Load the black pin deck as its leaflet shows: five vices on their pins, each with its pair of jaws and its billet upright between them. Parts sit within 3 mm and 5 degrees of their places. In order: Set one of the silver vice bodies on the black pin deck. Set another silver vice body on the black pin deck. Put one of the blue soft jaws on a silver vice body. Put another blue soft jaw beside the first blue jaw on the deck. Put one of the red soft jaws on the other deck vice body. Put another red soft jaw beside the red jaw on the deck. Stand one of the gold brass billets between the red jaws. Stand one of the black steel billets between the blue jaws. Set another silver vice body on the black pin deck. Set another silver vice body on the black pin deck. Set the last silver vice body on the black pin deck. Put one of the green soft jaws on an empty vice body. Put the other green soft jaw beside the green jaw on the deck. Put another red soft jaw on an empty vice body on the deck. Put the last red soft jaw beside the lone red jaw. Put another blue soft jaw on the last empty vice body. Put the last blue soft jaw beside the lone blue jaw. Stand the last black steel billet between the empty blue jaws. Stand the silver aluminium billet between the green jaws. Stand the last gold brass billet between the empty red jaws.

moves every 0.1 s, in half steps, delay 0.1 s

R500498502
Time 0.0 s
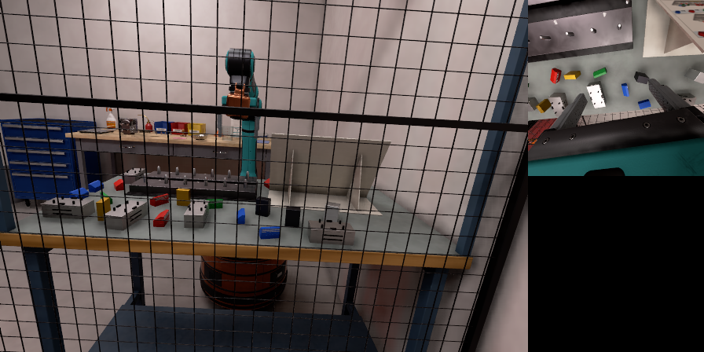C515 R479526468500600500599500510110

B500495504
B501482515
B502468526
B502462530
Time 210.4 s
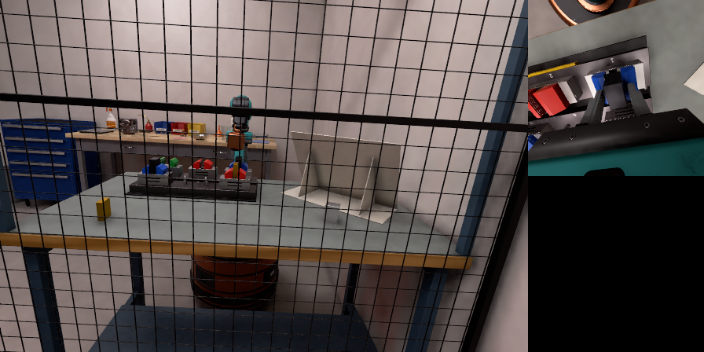C515 R475560532500600500600500499042

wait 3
R500486502
R502470500
R506448492500496500500
R516436478500490500500
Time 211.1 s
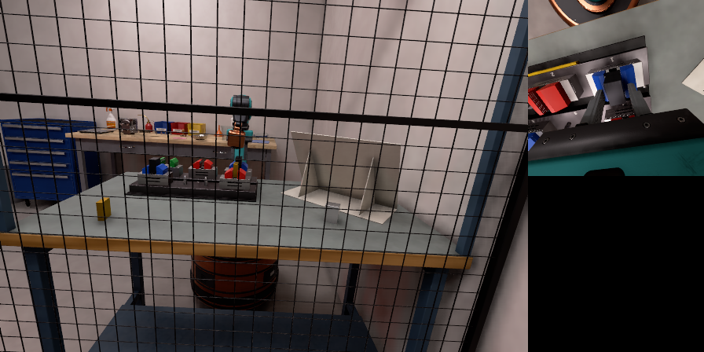C515 R475557531500600500600500499042

R534442450500484500500
R554458425500478500508
R569482407500474500500
R575498402500472500500
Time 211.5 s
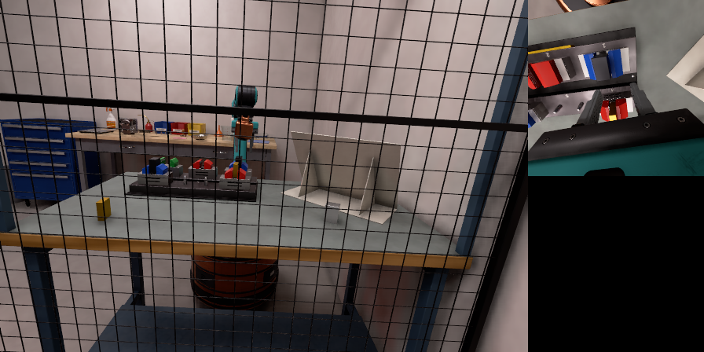C515 R482548521499600500599501510050

R578508401500470498500
R578510402500468498500
R580510401500464498500
R580512402500464500500
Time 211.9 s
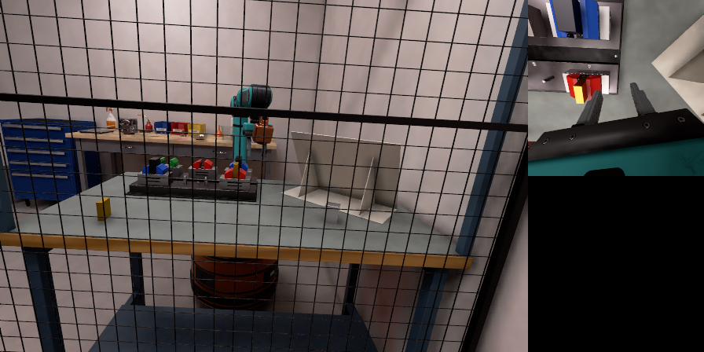C515 R496549503499600501596500530050

R580512403498464499500
R581514406498464499500
R582512409499462497500
R585514410499462497500
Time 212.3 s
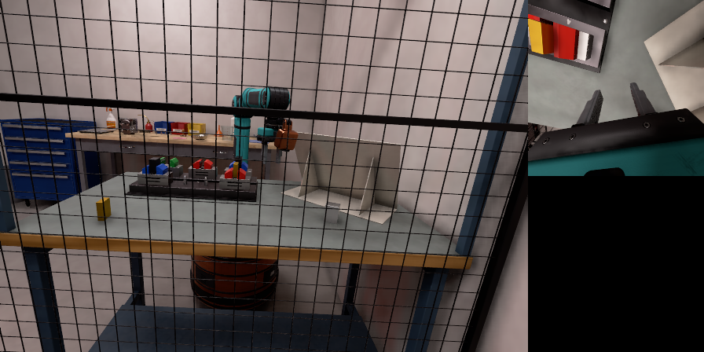C515 R511551485499600500586501551050

R587514413498462499500
R592514416498464499500
R594512419500466500500
R598512422500466500500
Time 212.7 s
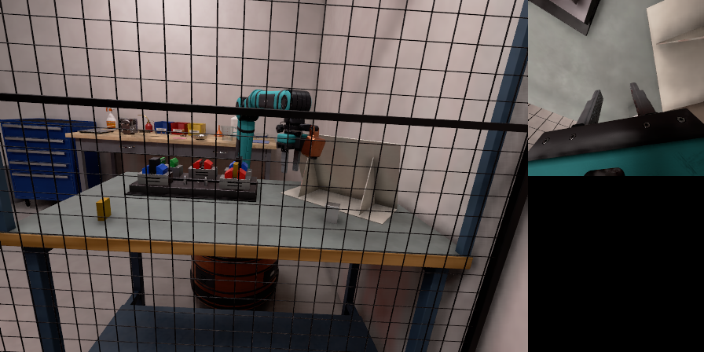C515 R528554468499600500571500570050

R601516426499466499500
R602520432499468498500
R601526434499472498500
R597532439500474500500
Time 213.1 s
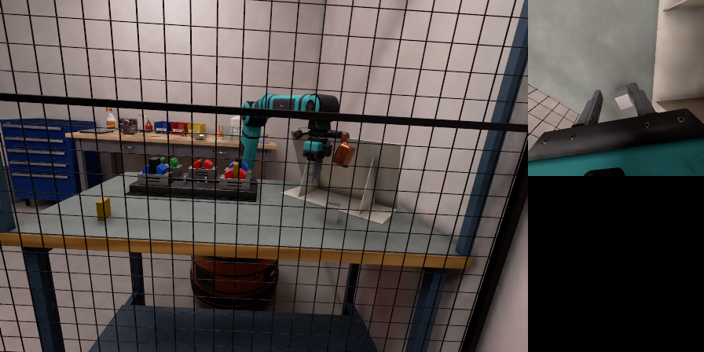C515 R547558454499600500555501584050

R576544451502480499500
R551550469499484498500
R524544485
R507532496499496498500
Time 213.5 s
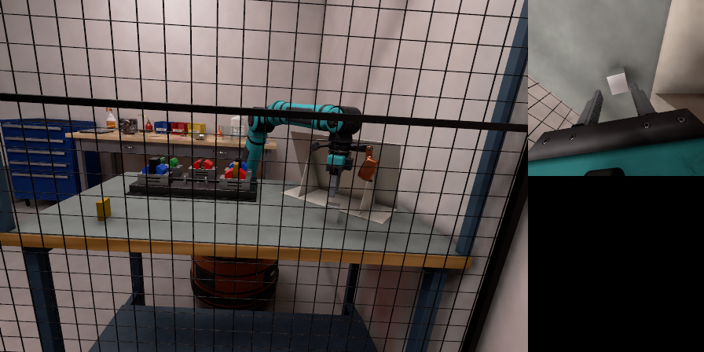C515 R560566446499600500544500590050

R500518500
hold
hold
hold
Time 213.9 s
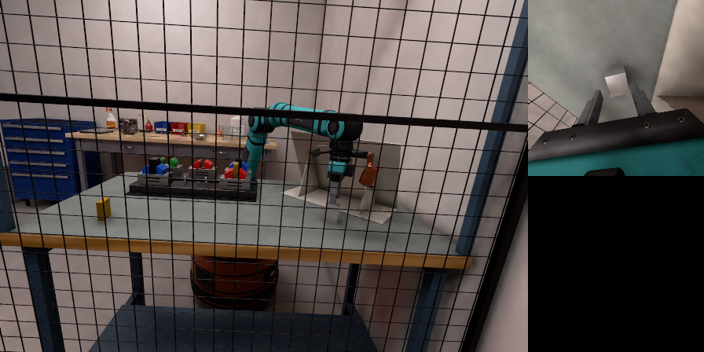C515 R561570445500600500543500590050

R498506505
R499518507
R499532507
R498538505
R497532504
